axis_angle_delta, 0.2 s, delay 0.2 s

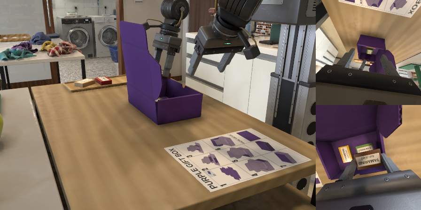R 520 -21 117, 25 1 -97, 5 -100 0, 73. L 515 259 182, -2 -57 -82, 100 -3 -1, 77. Base. Camera 939 903 351, -38 -86 -33, -91 41 0

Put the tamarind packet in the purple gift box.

right position: 0.3 9.2 -1.4; rotation: 0.59 -0.74 0.33 0.2; gripper: 6.9
left position: 0.0 0.0 0.0
base: 0.0 0.0 0.0
